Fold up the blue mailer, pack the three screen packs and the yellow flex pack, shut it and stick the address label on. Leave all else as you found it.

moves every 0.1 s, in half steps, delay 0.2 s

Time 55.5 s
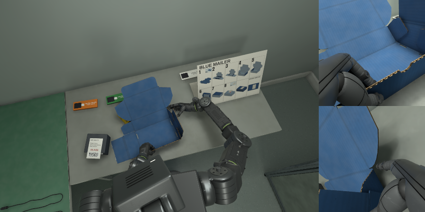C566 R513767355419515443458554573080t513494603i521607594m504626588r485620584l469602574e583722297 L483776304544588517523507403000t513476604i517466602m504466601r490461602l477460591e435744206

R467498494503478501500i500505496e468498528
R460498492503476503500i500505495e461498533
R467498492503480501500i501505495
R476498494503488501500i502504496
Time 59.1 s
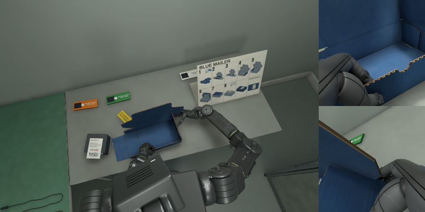C566 R513765343420521444456543579080t512489603i517583606m503586605r489589601l476587586e593721288 L482776304544588517523507403000t512475604i517466602m504466601r490461602l477460591e434744206

Ri500499500m500497500l501493504
Rt501505501i501501499r500497501
Rt501504501
hold
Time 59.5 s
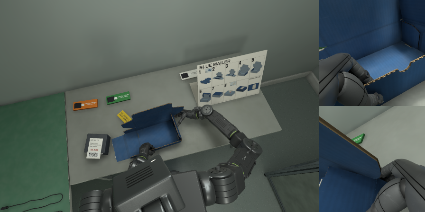C566 R513765343420521444456543579080t511491604i517581607m503586605r490591601l477581589e593721288 L482776304544588517523507403000t512475604i517466602m504466601r490461602l477460591e434744206

Rt501503501
R490500497500500500500i500503499 L498506501500498500500
R475502501504498499500t501502501i500504499m500499501r500498501l499503499 L496506501500492500500e504500500
R457504504509500496500t502501500i500507498m500502500r500499501l499506497 L493506505500486500500e506500500
R449508501525506499500t502500500i500508497m500504500l500506497 L493506505500486500500e504500500
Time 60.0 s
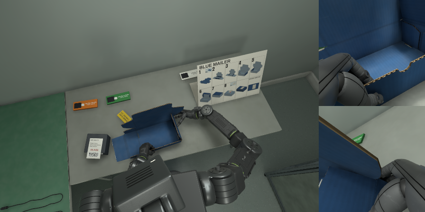C566 R512765343420522444456542579080t511490603i518581607m503586605r490591601l477580590e593721289 L482776304544588517524507403000t512475604i517466603m504466601r490461602l477460591e435744206

R450516494539516501500l501506497 Le504502500
R467520487551526497500i500503499l501506497
R484518487553532494500i500503499l501505497
R497512486541532490500t496502500l501504498
